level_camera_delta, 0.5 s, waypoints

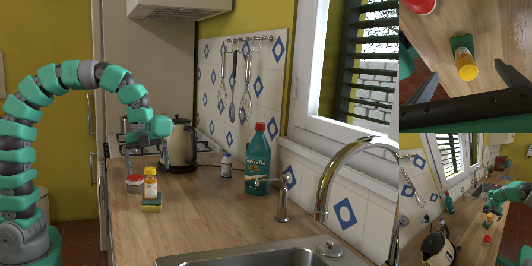R -156 360 1079, 15 99 -6, 98 -14 17, 110. Camera 496, 1 22 98, 100 -3 0

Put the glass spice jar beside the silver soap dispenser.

R497511501468442470500
